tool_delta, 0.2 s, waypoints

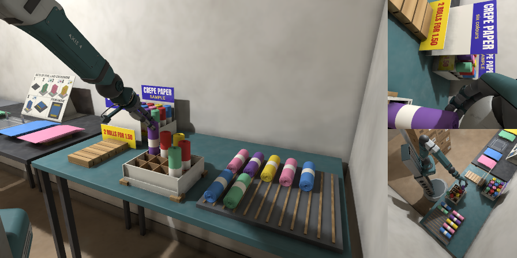R -154 272 846, 62 76 19, -28 -1 96, 33, tips 16 22 124, 21 70 125, 4 71 125. Base. Camera 432, 0 32 95, 100 0 0

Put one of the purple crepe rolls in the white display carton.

R504500505501501501485t501517496i500490498m501493498 B500500500
